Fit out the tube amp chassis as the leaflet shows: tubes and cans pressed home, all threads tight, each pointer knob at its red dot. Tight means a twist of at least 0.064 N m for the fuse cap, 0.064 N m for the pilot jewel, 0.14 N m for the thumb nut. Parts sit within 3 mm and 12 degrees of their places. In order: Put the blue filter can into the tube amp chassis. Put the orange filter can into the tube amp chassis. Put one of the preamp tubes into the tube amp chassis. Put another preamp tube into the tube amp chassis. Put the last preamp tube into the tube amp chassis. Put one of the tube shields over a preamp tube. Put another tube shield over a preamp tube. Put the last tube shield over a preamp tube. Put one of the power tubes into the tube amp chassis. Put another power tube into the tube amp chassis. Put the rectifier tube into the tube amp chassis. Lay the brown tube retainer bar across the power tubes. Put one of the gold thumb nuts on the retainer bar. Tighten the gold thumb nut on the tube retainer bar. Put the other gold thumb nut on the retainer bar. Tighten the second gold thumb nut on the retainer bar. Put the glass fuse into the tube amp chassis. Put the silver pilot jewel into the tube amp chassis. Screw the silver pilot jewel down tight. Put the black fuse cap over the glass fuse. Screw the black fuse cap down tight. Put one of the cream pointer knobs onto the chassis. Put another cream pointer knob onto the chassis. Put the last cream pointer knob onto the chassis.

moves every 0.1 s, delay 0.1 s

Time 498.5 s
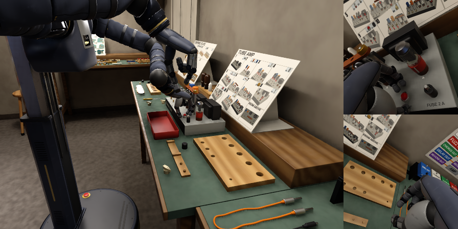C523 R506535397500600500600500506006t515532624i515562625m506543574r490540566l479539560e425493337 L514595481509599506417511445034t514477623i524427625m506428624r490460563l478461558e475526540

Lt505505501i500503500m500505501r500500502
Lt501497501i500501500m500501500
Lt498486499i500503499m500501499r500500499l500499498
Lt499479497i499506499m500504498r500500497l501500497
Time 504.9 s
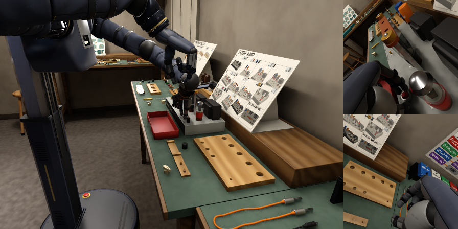C523 R505535397500600500600500506006t515532624i515562625m506543574r490540566l479539560e425493337 L513595480498599510520510402017t513470625i524438626m507438625r490459566l479461559e472528510

Lt501494500i500499499m500505500
Lt501498499m500505500
L500503502501502500500t502492497i499505499m499503498r500500499
L500503502501512500500t503482494i498510498m499507496r500500497l500500498
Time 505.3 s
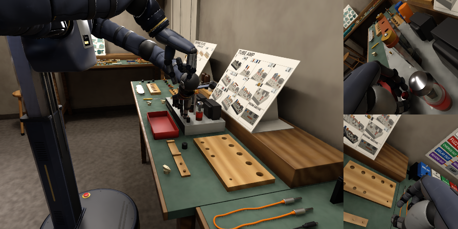C523 R505535397500600500600500506006t515532624i515562625m506543574r490540566l479539560e425493337 L513595480498599510519510402013t514468625i524437625m507442626r490459566l479461559e472528510

L500503502500521500500t504473490i498513496m499511494l501500497
L500502502500526500500t503472489i498514495m499511494r500500497
L500502502500527500500t502474489i498515494r500500497l501499497
L501502502500527500500e503502522
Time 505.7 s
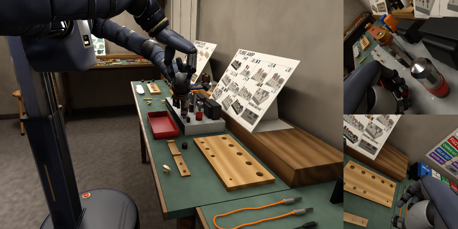C523 R505535397500600500600500506006t515532624i515562625m506543574r490540566l479539560e425493337 L513595480501599510489510401008t516465624i524439626m506445624r490460563l479461557e474528516

L501502502501527500500m500508496r500500497l500500498e501504523
L501502502501527500500t499475490i497516494r500500497l500500498
L502502503500527500500
L502502502500527500500t495476490i496517494r500499497l500499498
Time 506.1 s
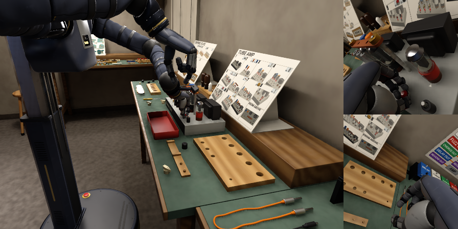C523 R505535397500600500600500506006t515532624i515562625m506543574r490540566l479539560e425493337 L513595480505599510452511413006t520464624i525438626m505447623r490460559l479460554e475528525

L502502502500527500500t494476490m501504498l500499498
L502502502500528500500
L502502501500525500500t496483493i499513495m500501500
L503502500500515500500t498495499i500504499m500500501l500500501
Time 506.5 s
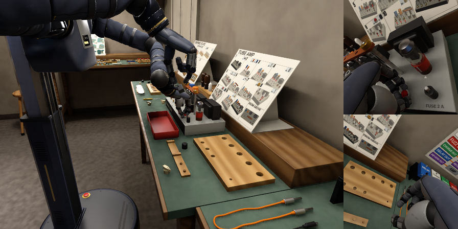C523 R505535397500600500600500506006t515532624i515562625m506543574r490540566l479539560e425493337 L512595481508599507423511438005t520464624i523437626m505450621r490459557l478459552e476525536

L503502500500506500500t500501500i500499500m500498501r500500501
Lt499502500i500498500m500496501
Lt499503500i500497500m500494501
Lt498505500i500496500m500491502
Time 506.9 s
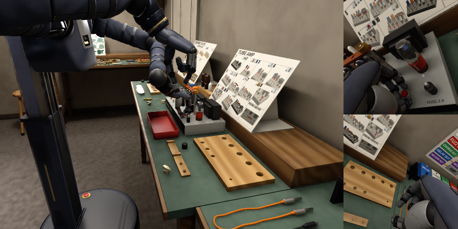C523 R505535397500600500600500506006t515532624i515562625m506543574r490540566l479539560e425493337 L513595481509599506417511445007t521465624i524434626m505450621r490459558l478459553e476523539

Lt496511501i500494500m500482504r500500503l500500502
Lt494513501i500498499m501478505r500500504l501502505
Lt493513501m502476505r500501503
Lt494512501m501493502r500500502l501501504
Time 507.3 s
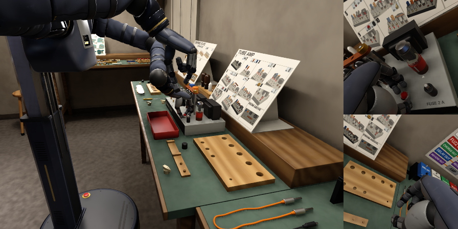C523 R505535397500600500600500506006t515532624i515562625m506543574r490540566l479539560e425493337 L513595481509599506418511444025t518471624i524430626m505432624r490459561l479460556e476523539

Lt494511501m500502501r500500502
Lt495511501m500506500r500500502l500500502
Lr500500502
Lr500500502
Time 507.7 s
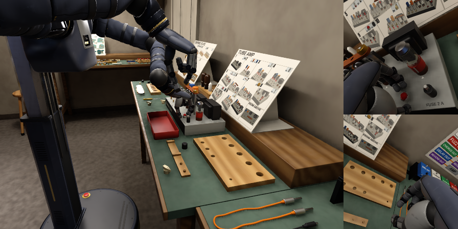C523 R505535397500600500600500506006t515532624i515562625m506543574r490540566l479539560e425493337 L513595480509599505417511445031t514476624i524431625m506431626r490459564l479461559e476523539

hold
L499503500501496501500t498507501
L499504500501477501500r500501501
L499504500501457500500t499506501
L499504499501448500500t502504502
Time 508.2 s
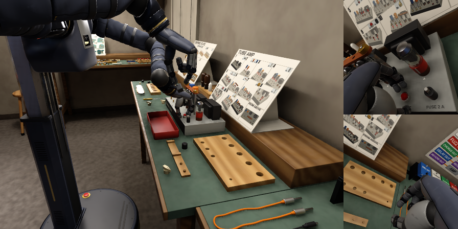C523 R505535397500600500600500506006t515532624i515562625m506543574r490540566l479539560e425493337 L514595481507599507426510434032t511478624i524431625m506431625r490459565l479461559e476525536

L501504498501446500500t505503502e490514452
L501504499501446500500t506502502e494499451
L501505500501451500500t508502501e495491455
L502504501501470499500t509503501e497493472
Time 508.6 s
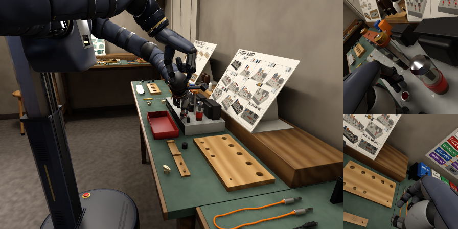C523 R505535397500600500600500506006t515532624i515562625m506543574r490540566l479539560e425493337 L513595480500599510493510401031t508477624i524431625m506431625r490460566l479461559e473530517

L501505501501489499500t508494501i500504500m500505500
Lt505494500
L501505503501499500500t504493500i500505500m500505500
Lt504492499i500505500m500505500
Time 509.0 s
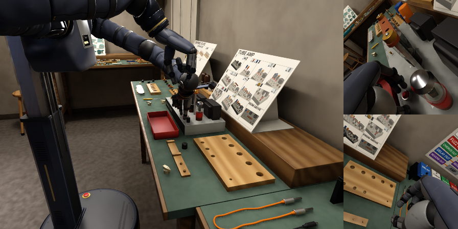C523 R505535397500600500600500506006t515532624i515562625m506543574r490540566l479539560e425493337 L513595480498599510519510402026t512475625i524434625m506435625r490460566l479461559e472528510

Li500505500m500505500
Lt503494500i500505500m500505500
Lt502495500i499500500m500506500
Li500499500m500506500
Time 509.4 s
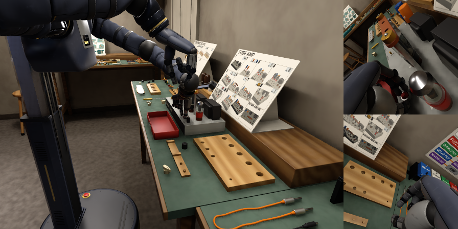C523 R505535397500600500600500506006t515532624i515562625m506543574r490540566l479539560e425493337 L513595480498599510520511402014t513469624i524438626m506441626r490460566l479461559e472528510

L500504502501502501500t501498499i500502499m500501499
L500504502500512501500t502488496i499508498m499505497r500499498l500500499
L500504502500522500500t503478492i498512496m499509494r500500497l501500497
L500503502500526500500t503473489i497514495m499513493
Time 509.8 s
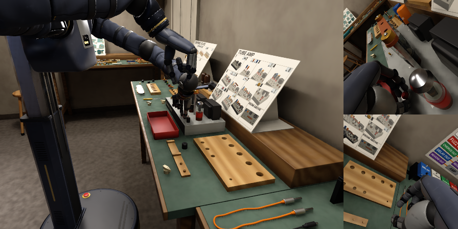C523 R505535397500600500600500506006t515532624i515562625m506543574r490540566l479539560e425493337 L513595480498599510513511401012t515467624i524439625m506443625r490460566l479461559e473528511

L500503502501527500500t502475490i498515495m500511494r500500497
L501503502501527500500m500508496r500500497l501500497e502502522
L501502502500527501500t499476490i498516494m500505498e501504524
L502502502500527501500m500503499r500500497
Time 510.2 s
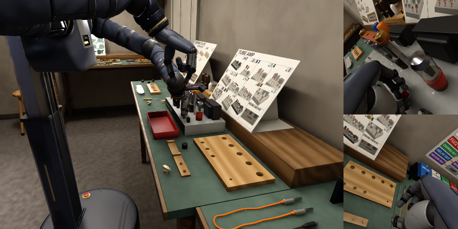C523 R505535397500600500600500506006t515532624i515562625m506543574r490540566l479539560e425493337 L513595480503599511474511404007t518465624i525438626m506448622r490460562l479461556e474528521

L502502502500527500500t497476490i496517494m500502500r500500497l500500498
L502502501500527500500
L502501500500528500500t505477491i496519493m500499502r499499498l500499498
L502501499499528500500t508481493m500505498
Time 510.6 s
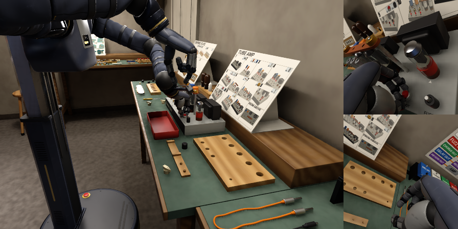C523 R505535397500600500600500506006t515532624i515562625m506543574r490540566l479539560e425493337 L512596481506599509440511421000t509460622i524439626m506451622r491460559l479461553e475527531

L501501497499525500500t507490497i498512496m500505497r500499499
L500502494499516501500t501503501i500501500m499505497r500501500l500501501
R500501497 Lt499508502i501495501m499503498r501501501
L499502493t500509502i501494501m499502498
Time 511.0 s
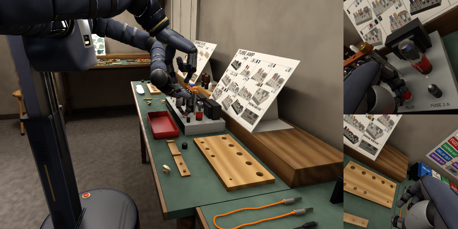C523 R506535398500600500600500506006t515532624i515562625m506543574r490540566l479539560e425493337 L513595482508599507418511444000t509454620i523442625m507446625r490460558l479460552e476524539

Lt501509502i501494500m500501497
R501500500 Lt502509502i500495499m500498498
Lt506518504i500494500m500487501r499500503l500500502
Lt509518504i500496500m500485502l500499504
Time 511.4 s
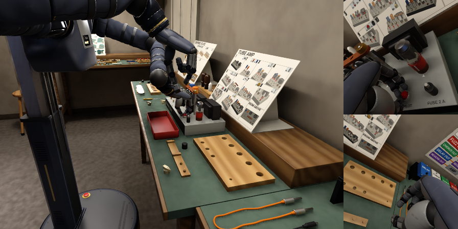C523 R505535397500600500600500506006t515532624i515562625m506543574r490540566l479539560e425493337 L513596481508599507417510445007t507462621i524435626m506444623r491461559l479461553e476524539

Lt510518503m500484502l500500504
Lt509516502m500495501r500499504l500500503
Lt508513502m500501501r500499504l500501502
Lt505511501m500503500l500500502
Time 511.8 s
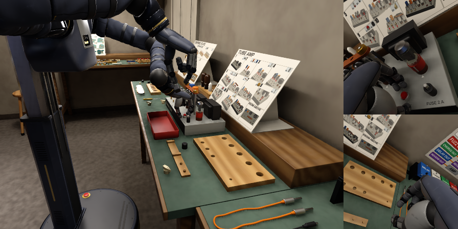C523 R505535397500600500600500506006t515532624i515562625m506543574r490540566l479539560e425493337 L513595481508599506417510445031t516476624i524431626m506428625r490460562l479461557e476523539

Lt499499501m500502500
Lt497494500r500500501
Lt496492500
Lt497491499
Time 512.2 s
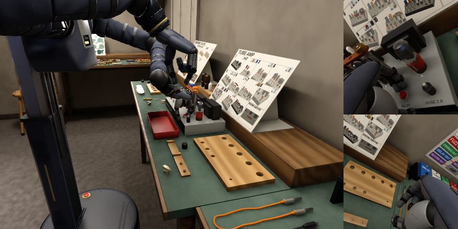C523 R506535397500600500600500506006t515532624i515562625m506543574r490540566l479539560e425493337 L513596480508600506417510445038t518484625i524431626m506431625r490460565l478461559e476524539

Lt498491499
L501499501t499492499
L501492502t499492499
L501486501
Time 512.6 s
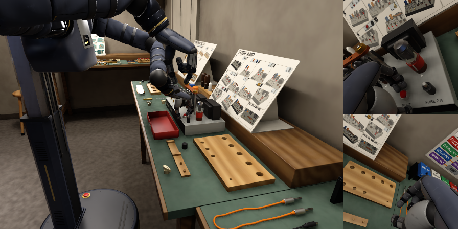C523 R505535397500600500600500506006t515532624i515562625m506543574r490540566l479539560e425493337 L513596480508600506417510445031t515477625i524431626m506431625r490460566l478461559e476524539

L501482500t500498500
L500484500t500502500
L499491500
L500497500t501503500
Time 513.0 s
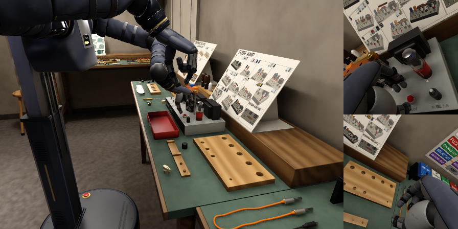C523 R506535397500600500600500506006t515532624i515562625m506543574r490540566l479539560e425493337 L513589481508599506417510445026t514473624i524431626m506431625r490460566l478461559e477521540

hold
hold
L499486500
L499470500
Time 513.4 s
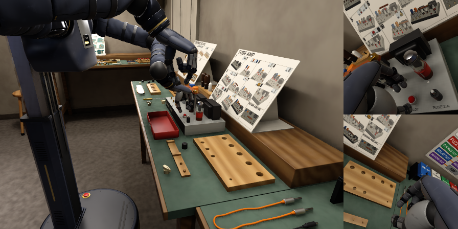C523 R506535397500600500600500506006t515532624i515562625m506543574r490540566l479539560e425493337 L513588481508600506417510445029t515475624i524431626m506431625r490460566l478461559e477520540

L500456501500499500500
L502450502500496500500e506474503
L507454506499486501500e507470496
L513464509498475502500m500499500e507467488
